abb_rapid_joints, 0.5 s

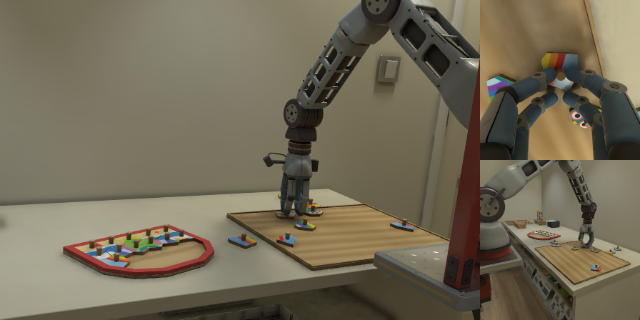R joints -5 48 97 0 36 27, 862 52 32, 0 0 -100, 93 -37 0, 10, tips 18 -11 147, 18 15 147, -18 11 147, -18 -11 147. Torso joints 429. Camera -451 1001 478, 84 -50 -20, -49 -87 9
MoveAbsJ [-5.1,47.5,96.9,0.0,35.6,26.6], vmax, fine, tool0;
g_MoveTo 9.9;
Set_thumb [18.2,-11.3,146.6];
Set_index [18.4,14.6,146.9];
Set_middle [-18.4,10.9,146.9];
Set_ring [-18.4,-11.2,146.7];
Set_torso [429.3];

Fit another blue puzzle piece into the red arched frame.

MoveAbsJ [-5.2,46.1,97.1,0.0,36.9,26.7], vmax, fine, tool0;
g_MoveTo 0.0;
Set_thumb [18.2,-6.3,144.3];
Set_index [18.4,6.0,143.2];
Set_middle [-18.4,-0.5,142.7];
Set_ring [-18.4,0.1,142.6];
